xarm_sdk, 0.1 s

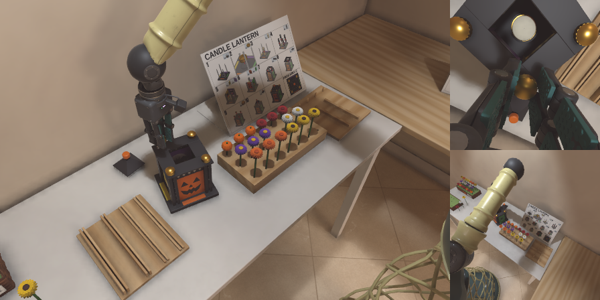R 785 -324 207, -1 0 -100, 41 91 0, 22. Base. Camera 502 324 878, 11 -68 -73, -99 -16 0
arm.set_servo_cartesian([785.4, -323.6, 206.6, -180.0, -0.4, 155.8])
arm.set_gripper_position(163)
base.move(0.0, 0.0, 0.0)

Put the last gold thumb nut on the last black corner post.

arm.set_servo_cartesian([801.9, -330.7, 191.0, -180.0, -0.4, 169.3])
arm.set_gripper_position(87)
